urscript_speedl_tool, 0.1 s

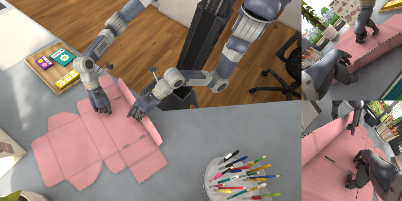R -134 804 423, -1 100 0, 56 1 -83, 28, tips 16 17 106, 16 77 107, 6 44 74, -10 40 66, -21 39 60. L 35 763 390, -11 99 -7, 83 13 55, 56, tips 15 -16 125, 21 -102 125, 4 -71 125, -12 -69 121, -27 -83 111. Base. Camera 1554, 10 86 51, 99 -11 0

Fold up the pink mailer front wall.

speedl(in_tool([0.000, 0.000, 0.000, 0.00, 0.00, 0.00]), a=5) # right
rq_move(172) # right
set_thumb([0.000, 0.000, 0.000]) # right
set_index([0.000, 0.000, 0.000]) # right
set_middle([0.000, 0.000, 0.000]) # right
set_ring([0.000, 0.000, 0.000]) # right
set_little([0.000, 0.000, 0.000]) # right
speedl(in_tool([0.000, 0.000, 0.000, 0.00, 0.00, 0.00]), a=5) # left
rq_move(121) # left
set_thumb([0.000, -0.009, 0.000]) # left
set_index([0.000, 0.000, 0.000]) # left
set_middle([0.000, 0.016, 0.000]) # left
set_ring([0.000, 0.012, 0.000]) # left
set_little([-0.003, -0.021, -0.003]) # left
set_base([0.000, 0.000, 0.00])
